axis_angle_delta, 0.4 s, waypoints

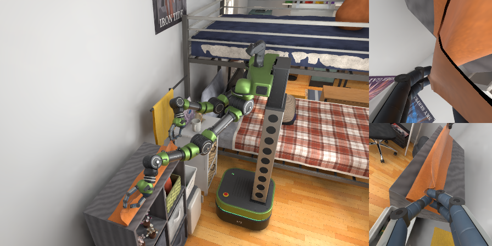R 460 472 1017, 13 76 -64, 76 34 56, 0, tips 0 -6 145, 12 1 147, -12 2 147. L 437 1038 1028, 41 86 -30, -69 8 -72, 0, tips 0 4 146, 12 -3 147, -12 -3 147. Camera -140 1653 1985, 33 -77 -54, -93 -38 -3

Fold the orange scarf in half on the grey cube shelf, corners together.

right position: 2.3 0.0 -3.5; rotation: -0.79 0.61 0.00 1.7; thumb: 0.0 3.3 -2.3; index: 0.0 -2.6 -1.7; middle: 0.0 -2.8 -1.7
left position: 2.1 0.1 -3.3; rotation: 0.46 0.77 -0.43 2.3; thumb: 0.0 -3.2 -2.3; index: 0.0 2.6 -1.6; middle: 0.0 2.7 -1.6
